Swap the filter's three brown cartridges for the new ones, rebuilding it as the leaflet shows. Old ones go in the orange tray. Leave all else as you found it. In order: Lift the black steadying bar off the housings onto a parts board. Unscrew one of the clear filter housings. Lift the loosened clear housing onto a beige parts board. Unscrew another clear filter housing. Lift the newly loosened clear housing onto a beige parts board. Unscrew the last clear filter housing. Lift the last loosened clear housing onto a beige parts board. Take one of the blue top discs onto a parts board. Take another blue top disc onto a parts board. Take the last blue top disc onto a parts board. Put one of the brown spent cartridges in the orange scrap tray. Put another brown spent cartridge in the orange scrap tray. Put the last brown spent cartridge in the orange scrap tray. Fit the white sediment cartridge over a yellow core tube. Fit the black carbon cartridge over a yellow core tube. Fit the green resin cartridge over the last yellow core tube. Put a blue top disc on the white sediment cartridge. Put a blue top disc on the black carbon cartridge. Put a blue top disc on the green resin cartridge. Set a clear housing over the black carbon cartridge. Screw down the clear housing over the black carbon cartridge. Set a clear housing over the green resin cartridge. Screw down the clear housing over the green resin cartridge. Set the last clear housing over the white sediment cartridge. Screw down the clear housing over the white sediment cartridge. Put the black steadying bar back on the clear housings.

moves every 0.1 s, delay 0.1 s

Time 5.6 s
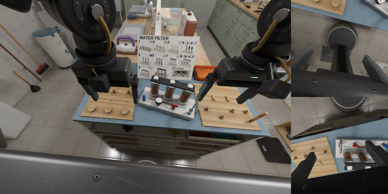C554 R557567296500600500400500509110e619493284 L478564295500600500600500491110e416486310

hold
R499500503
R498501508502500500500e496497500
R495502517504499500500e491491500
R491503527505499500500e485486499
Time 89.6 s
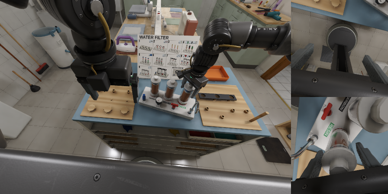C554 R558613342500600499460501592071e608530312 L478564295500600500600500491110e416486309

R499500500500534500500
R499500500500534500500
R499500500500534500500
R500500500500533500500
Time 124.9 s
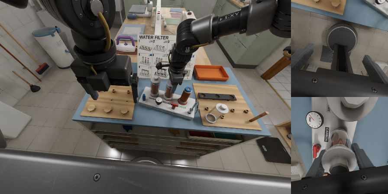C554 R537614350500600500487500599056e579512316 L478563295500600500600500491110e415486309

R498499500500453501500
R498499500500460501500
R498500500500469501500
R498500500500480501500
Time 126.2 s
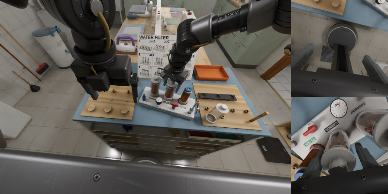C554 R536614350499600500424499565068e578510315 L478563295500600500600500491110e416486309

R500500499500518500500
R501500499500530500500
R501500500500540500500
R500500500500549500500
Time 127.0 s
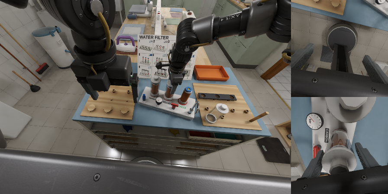C554 R537613349500600500507500600068e582516317 L478563295500600500600500491110e416486309

R500500500500557501500e505509502
R500500500500557501500
R500500500500556500500
R500500500499557500500
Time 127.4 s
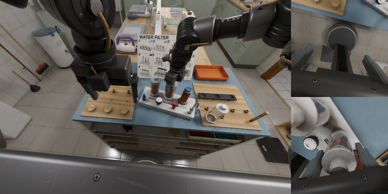C554 R537613350499600501575500566068e585519318 L478563295500600500600500491110e416485309

R500500500499557500500
R500501500500557500500e501504501
R500500500500557500500e499498500
R500500499500557500500e499498500
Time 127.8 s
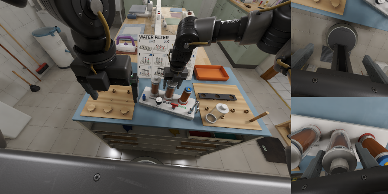C554 R537613350499600500600501493068e586523319 L478563295500600500600500491110e415485309

R499499499500556500500e499498500
R500500500500556500500e500501500
R500500500499557500500e499499500
R500500500499557500500e500500500
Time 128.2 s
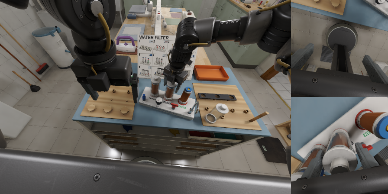C554 R537613350500600501566501425068e586523319 L478564295500600500600500491110e416486309

R500499500500557500500e501502501
R500500500500557500500e500500500
R500500500500557500500e500500500
R500500500500556500500e499498499
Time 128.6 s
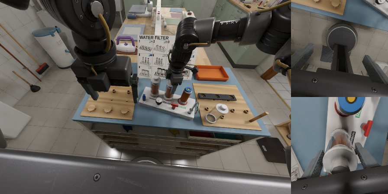C554 R537614350500600500494500400068e586524319 L478564295500600500600500491110e416486309

R499500500500556500500e500499499
R500500499500553501500e501501500
R500500500500548501500e502504501
R501500500500538500500e500499500
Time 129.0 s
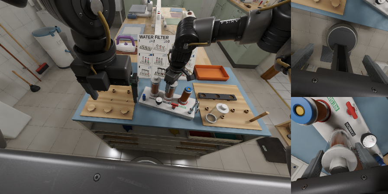C554 R536613350500600500427500431068e586523319 L478563295500600500600500491110e416485309

R500500500499527500500e498496499
R500499499500515500500e499496499
R500499500500506500500
hold
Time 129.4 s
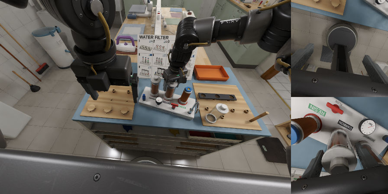C554 R537613350500600500406500466068e585522318 L478563295500600500600500491110e415485309

R500500500
hold
R500500500500500500460
R500500500500500500460
R500500500500500500460
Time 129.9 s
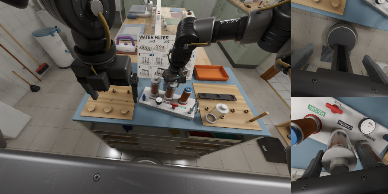C554 R537613350500600500406500467068e585523319 L478563295500600500600500491110e415486309

R500500500500500500460
R500500500500500500490
R500500500500500500490
R500500500500495500490
R500500500500487500500
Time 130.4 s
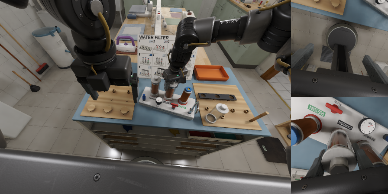C554 R537613350500600500406500467056e585523319 L478563295500600500600500491110e416486309

R500500500500475500500
R500500500500465500500
R500500500500455500500e496489497
R500499500500449500500e495487497
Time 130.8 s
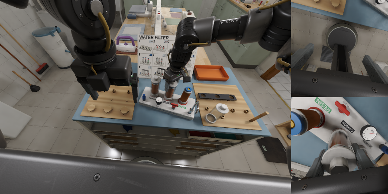C554 R537613350500600500420500440056e585521318 L478563295500600500600500491110e416486309

R500499500500445500500e495487497
R501499500501444500500e495488497
R501499501501443500500e494488496
R501499501501443500500e494488496
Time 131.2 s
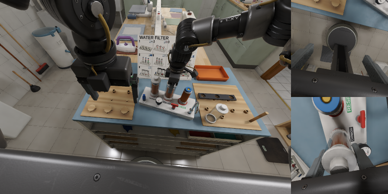C554 R536614350500600500480500402056e583517317 L478564295500600500600500491110e416486310

R501499501501443500500e493488496
R501499501501443500500
R500499502501443500500e498496498
R500499502501443500500
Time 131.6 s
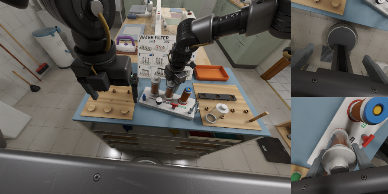C554 R537613349500600500555500416056e580512316 L478564295500600500600500491110e416486310

R500499502501443500500e501500500
R500499502501443501500e501499500
R500499502501443501500e503501500
R500499502501443501500e501500500
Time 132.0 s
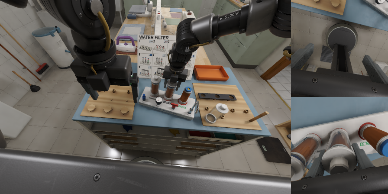C554 R537613349500600500598500479056e579512316 L478563295500600500600500491110e416486310

R499499502501444501500e501500500
R499499502501444501500e501500500
R499499502501443501500e502501500
R499499502501443501500e502501500
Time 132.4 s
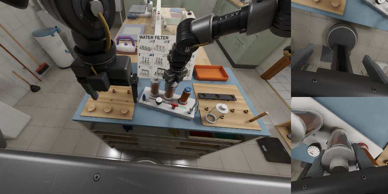C554 R537613349500600500584500554056e579512316 L478564295500600500600500491110e415486310

R498499502500443501500e500498499
R498499502500443501500e501501500
R498499501500443501500e501500500
R498499501500443501500e503502501
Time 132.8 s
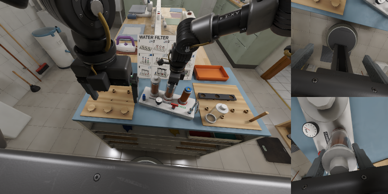C554 R537613350500600500521500598056e579511316 L478563295500600500600500491110e415486310

R498499501500445501500e501499500
R498499501500449501500
R498499500500457501500
R498500500500467501500
